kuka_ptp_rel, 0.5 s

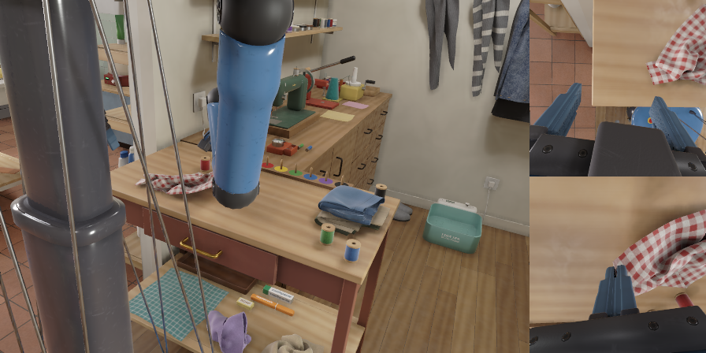R joints -40 11 104 -5 -106 27, 435 56 930, 18 5 -98, -19 98 1, 2. L joints 54 -3 124 23 -108 -53, 350 450 958, 40 -6 -91, -14 -99 1, 94. Torso joints 732. Base. Camera -492 -530 1419, 82 40 -42, 46 -88 7

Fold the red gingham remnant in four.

R: PTP_REL {A1 2.31, A2 -2.69, A3 4.59, A4 -0.23, A5 -0.58, A6 -1.67}
R: GRIP(0.0)
